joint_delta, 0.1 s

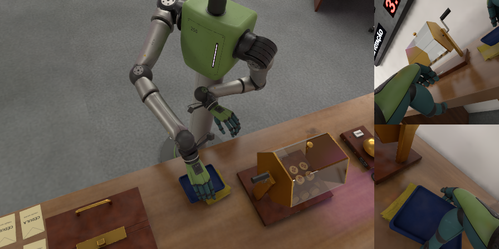R joints 72 -13 -93 59 71 -42 13, 503 300 52, -5 10 -99, 44 90 6, 96, tips 16 -22 118, 22 126 113, 3 110 123, -13 110 120, -28 104 102. L joints -32 0 -35 128 -97 -108 82, 223 257 45, 12 63 -76, -16 -75 -65, 54, tips 15 -12 124, 21 -81 125, 4 -81 125, -13 -82 122, -28 -84 110. Camera 928 447 1094, -49 -29 -82, -59 81 6

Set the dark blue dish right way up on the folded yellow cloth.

R487476508494487496495500t499505502i500500500m500496501r500496501l500500500 Lt500500500m500499500r500500500
